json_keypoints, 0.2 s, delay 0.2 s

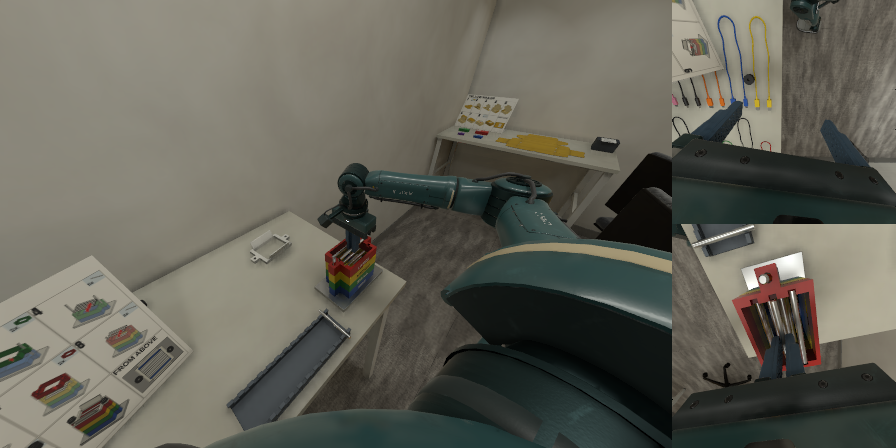R 449 -364 147, 1 -5 -100, 98 20 0, 7. L 131 459 227, 0 0 -100, -100 0 0, 110. Base. Head -36 37. Camera 99 -51 581, 64 -47 -61, -59 -81 0
{"right": {"points": [447.8, -357.8, 266.7, 435.8, -366.2, 146.8, 461.8, -360.9, 146.8]}, "left": {"points": [131.1, 458.8, 347.3, 66.4, 459.2, 227.2, 196.4, 458.6, 227.4]}, "base": [0.0, 0.0, 0.000], "head": [-0.628, 0.650]}

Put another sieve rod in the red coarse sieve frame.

{"right": {"points": [448.1, -362.0, 260.8, 438.5, -364.6, 140.8, 458.1, -360.6, 140.8]}, "left": {"points": [131.2, 458.9, 347.2, 66.4, 459.2, 227.1, 196.4, 458.7, 227.4]}, "base": [0.1, 0.0, 0.000]}
